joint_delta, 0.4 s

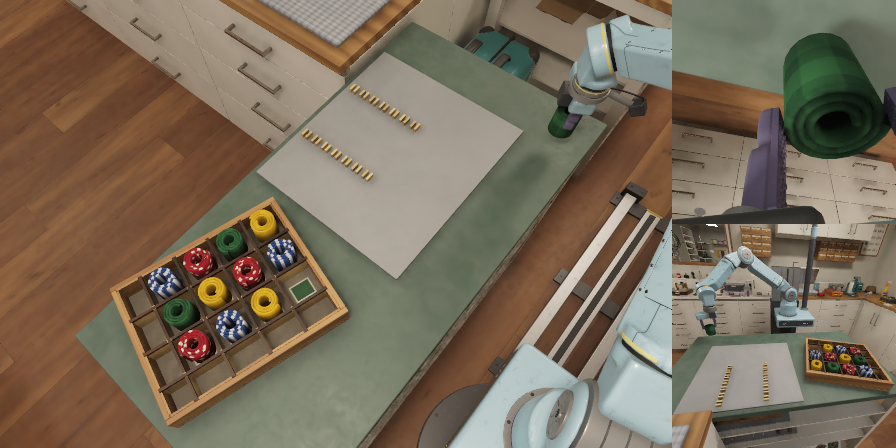R joints 78 51 30 84 -46 62 -84, 354 -516 113, 0 -1 -100, 48 -88 1, 52. Torso joints 528. Base. Camera 259 210 910, 34 -29 -89, -75 -66 -7

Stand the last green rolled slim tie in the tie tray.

R488434528588508485568494 B500500500
